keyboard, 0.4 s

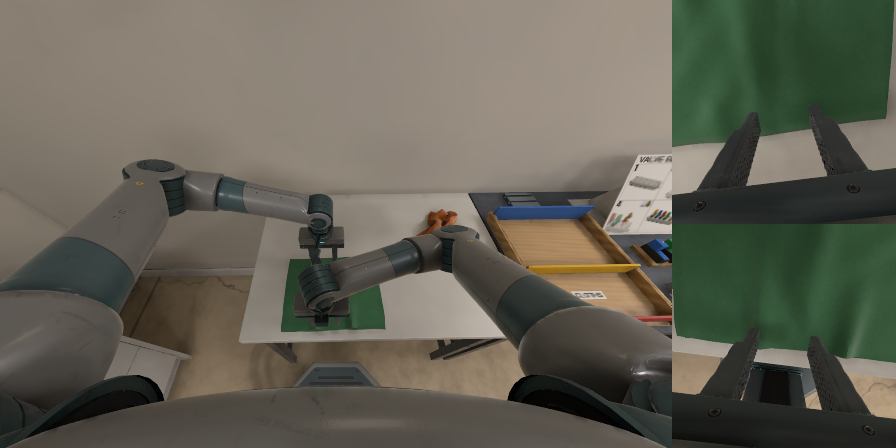R -32 687 177, 1 100 0, 100 -1 2, 56. L -40 684 371, 1 100 1, -100 1 -2, 56. Base. Head 0 52. Camera 717, 0 79 61, 100 0 0

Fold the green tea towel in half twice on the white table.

R> a55 f1 l2 L> a55 r2 s1 l2
